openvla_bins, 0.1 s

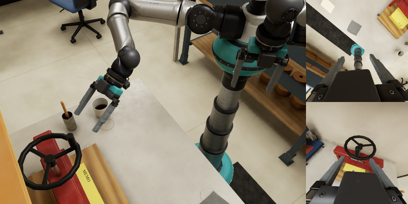R -203 54 828, -57 82 8, -73 -55 42, 80. L 263 -45 714, 0 64 77, -97 -17 14, 80. Camera 1988, 0 -64 -77

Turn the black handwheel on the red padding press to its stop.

125 133 129 123 129 133 255 128 128 128 128 128 128 255
